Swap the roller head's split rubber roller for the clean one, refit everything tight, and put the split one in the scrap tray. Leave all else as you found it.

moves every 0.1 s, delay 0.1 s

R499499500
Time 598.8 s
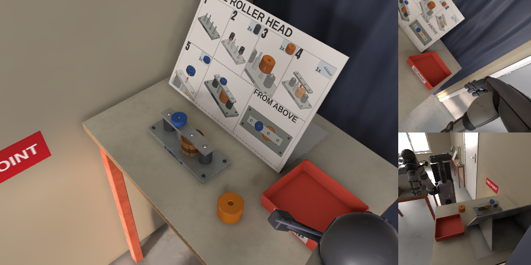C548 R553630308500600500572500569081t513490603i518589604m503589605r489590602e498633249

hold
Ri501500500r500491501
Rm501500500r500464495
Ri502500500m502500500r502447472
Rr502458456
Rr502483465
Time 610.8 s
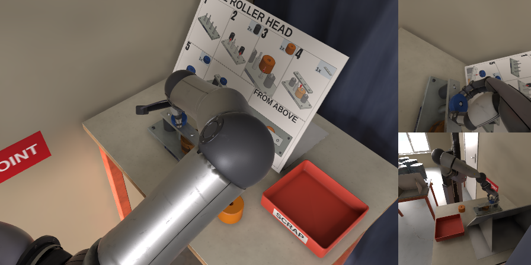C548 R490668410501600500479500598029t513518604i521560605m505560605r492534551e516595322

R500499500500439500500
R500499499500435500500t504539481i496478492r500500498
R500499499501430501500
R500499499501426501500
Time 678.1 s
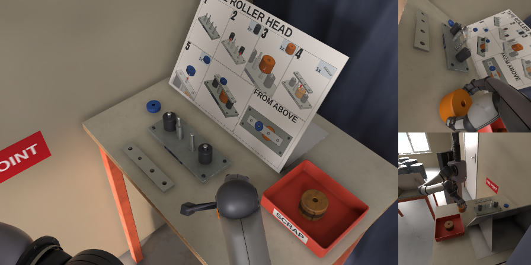C548 R517680358501600500516499599049t513509604i520570605m505571605r492534550e520657264

R498485501500501500500t501522497r500500498
R493476504500504500500e509492511
R485469509500508500500e515482519
R474466518500514500500r500501499
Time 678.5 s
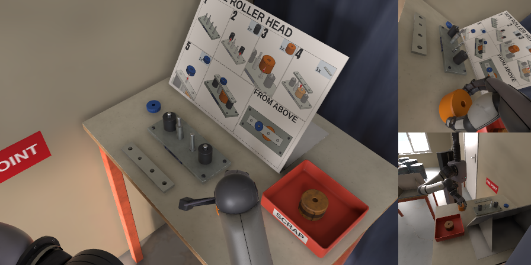C548 R516674359500600500520499598049t513508604i520570605m505570605r492534549e523655267

R466466527500518500500
R462469537500522500500
R465471545500524500500
R471474552500525500500r500501499
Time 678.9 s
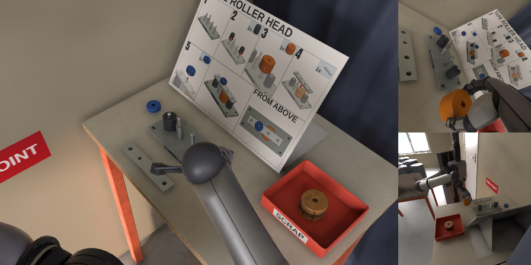C548 R504663371501600500543500590049t513508604i520570605m505570605r492535548e531631282

R478477558500526500500
R482481562501525500500e475423577
R485485563501524500500
R487492558501520500500
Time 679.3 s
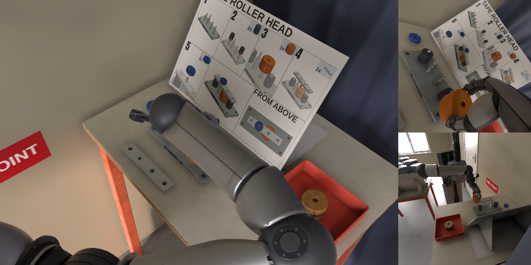C548 R500658387501600499563500577049t513508604i520570605m505570605r492535547e526604306

R489499550501516500500
R492507535501512500500
R494512521501508500500
R496511509501505500500
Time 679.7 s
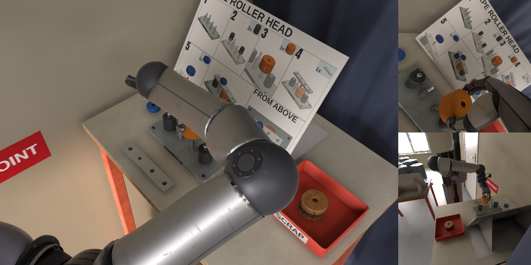C548 R497659400500600499575500567049t513508604i520570605m505570605r492535547e518598321

hold
hold
R499500500
hold
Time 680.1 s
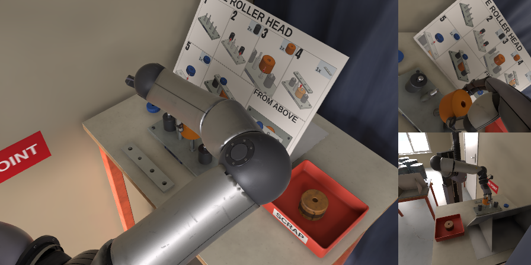C548 R497661401500600500576500565049t513508604i520570605m505570605r492535547e517598322

hold
Rt500523496r499501500
hold
R499499499
hold
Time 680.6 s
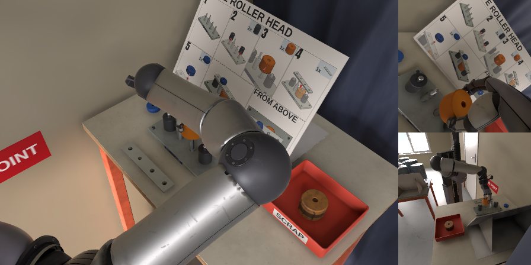C548 R497661401500600500576500565049t512508604i520570605m505570605r491536547e517598323

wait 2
R499500499
R499501499
R499503499
R498505499
R498505498
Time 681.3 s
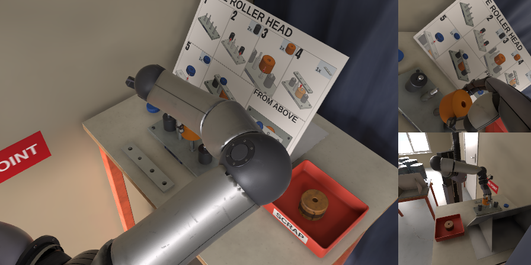C548 R497662401500600500576500565049t512508604i520570605m505570605r491536547e517598323

R498505498
R499505499
R499506499
R499507499
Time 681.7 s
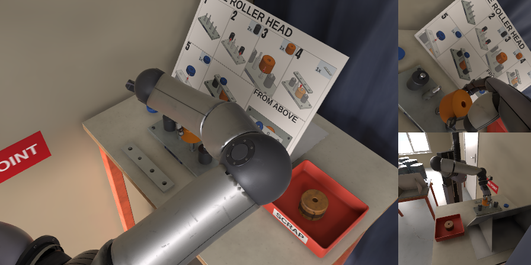C548 R497664400500600500576500565049t512508604i520570605m505570605r491536547e518598323

R499507499
R498507499
R498507499
R498508499e502505504
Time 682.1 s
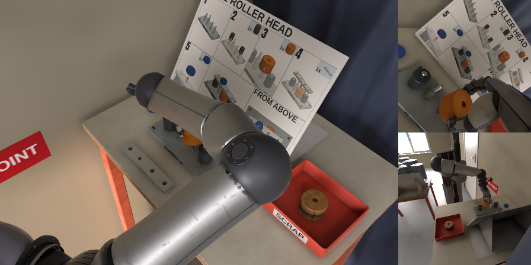C548 R497666400500600500576500565049t512509604i520570605m505570605r491536547e518599324

R498508499t502522497e502506504
R498508499
R498508499
R498508500
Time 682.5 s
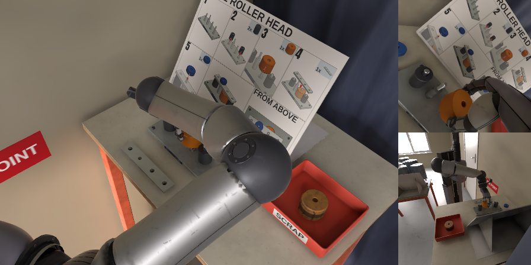C548 R497669400500600500576500565049t512509604i520570605m505571605r491536547e518601324

R498508500
R498508500
R498507500
R498507500
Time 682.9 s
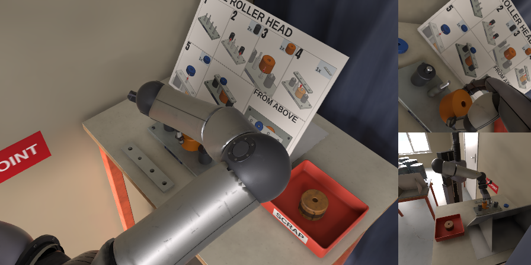C548 R497672401500600500576500565049t512509604i520570605m505570605r491536547e518601326

R499507500
R499507499
R499507499
R499505499
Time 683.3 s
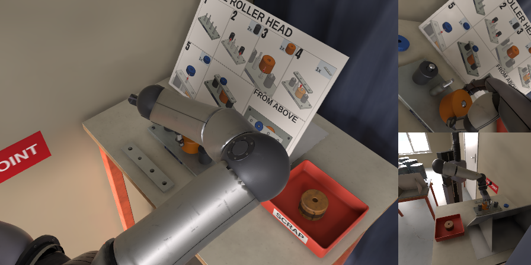C548 R497674401500600500576500565049t512509604i520570605m505570605r491536547e518602326

R499504499
R499503499
R499502499
R499501499
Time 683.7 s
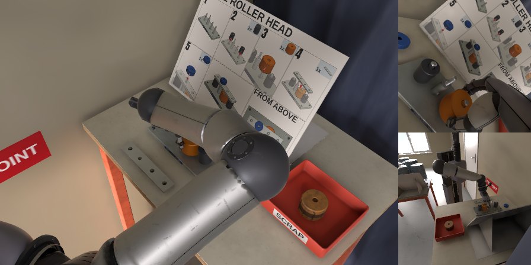C548 R497676401500600500576500565049t512508605i520570605m505570605r491536547e518603327

hold
R499500499
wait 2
Rt501511499i499494500m500494499
Rt499500500i499500500m500499500
Rt500499500i500501500m500501500
Rt500497500i500502500m500503500
Rt500497500i500503500m500504500
Rt500492500i500508500m500508500r500499502
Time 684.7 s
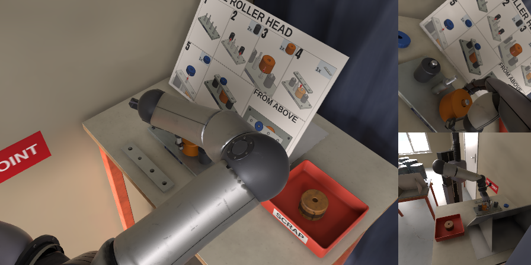C548 R497676400500600500576500565056t512505605i520573605m505574605r491536547e518603326

Ri500508500m500506500r500499504
Ri500504500r500499504
Rr501499505
hold
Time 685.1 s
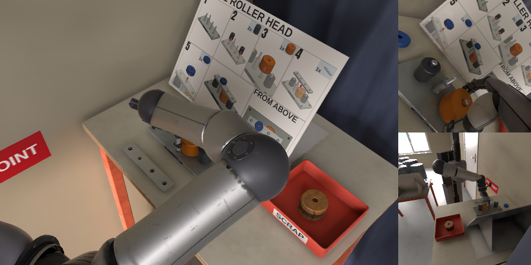C548 R497676400500600500576500565069t512498605i520580605m505580605r491535552e518603326

Rr500499503
R499498500r500499502
R499494500
R499487500
R498479499
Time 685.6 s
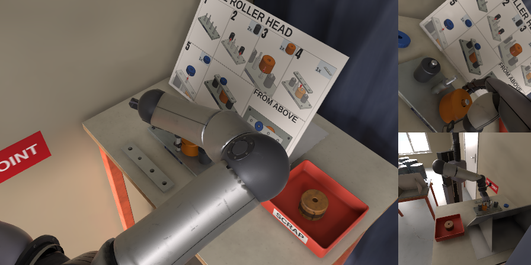C548 R497676400500600500576500565069t512498604i520580605m505580605r492534555e518602326

R496472498
R490471495
R480474491e496490495
R468482486
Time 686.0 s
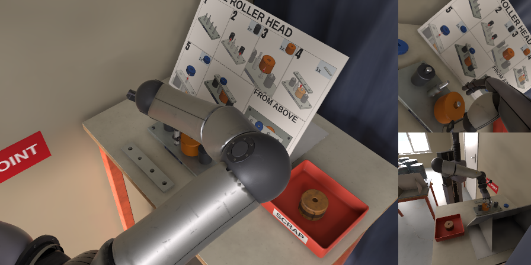C548 R495668400500600500576500565069t512498604i520580605m505580605r492534555e517599324

R458492482
R451504478500499500500
R449514477
R453523479500499500500e482497524
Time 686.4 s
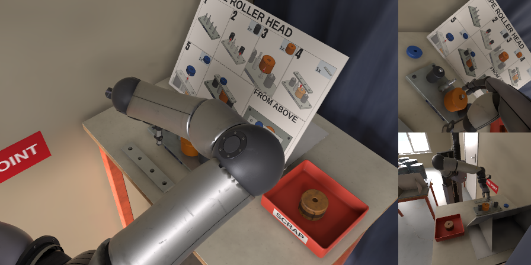C548 R483666394500600500576500565069t512498604i520580605m505580605r492534555e513595327

R461530483e484503526
R472532489499499500500
R483531493
R491525497
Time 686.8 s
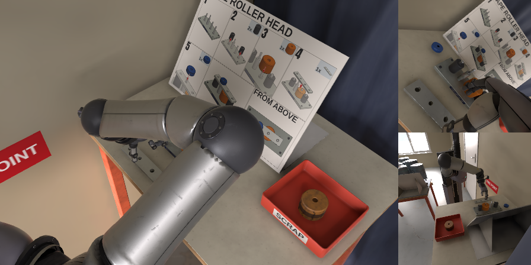C548 R471675389501600500575500566069t512498604i520580605m505580605r492534555e508597335

hold
hold
hold
hold
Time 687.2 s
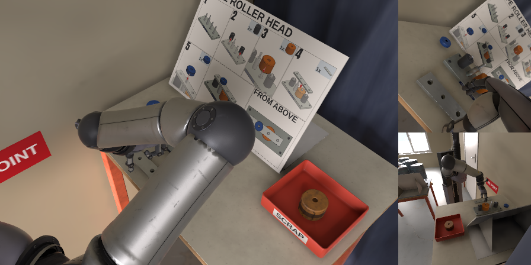C548 R470680389500600500575500566069t512498604i520580605m505580605r492534555e508598337

hold
R500501500t500508500i500492500m500492500
R500503500t500512500i500489500m500488500
R500505499t500511500i500489500m500489500
R499506499t500504500i500499500m500498500
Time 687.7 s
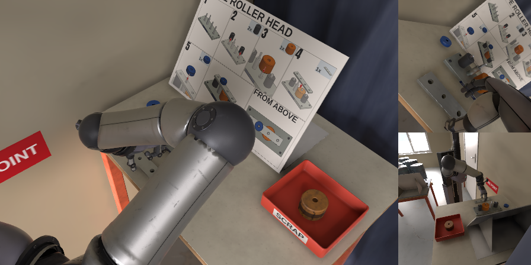C548 R470681389500600500575500566048t512508605i520570606m505569605r492534555e508598337

R499507499i500498500m500498500
R498507499t500503500i500498500m500498500
R498507500t501511499i500493499m500493499r500501498
R498507500t500501500i500499500m500499500r500500501
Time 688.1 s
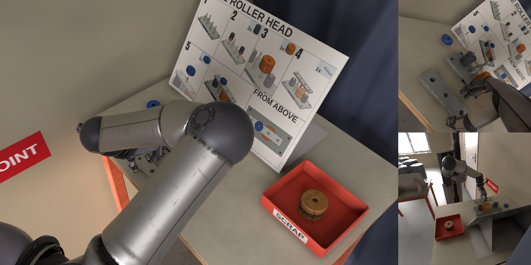C548 R470683388500600500575500566040t513513605i520566605m505566605r492534555e507599338

R499508500t500499500r500500501
R499507500i500502500
R499506500
R499505500
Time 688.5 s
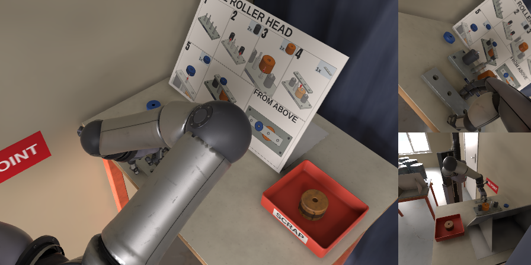C548 R470685389500600500575500566042t513512605i520567605m505567605r492534556e507600339

hold
R499499500m501500500
hold
Rm501500500
hold
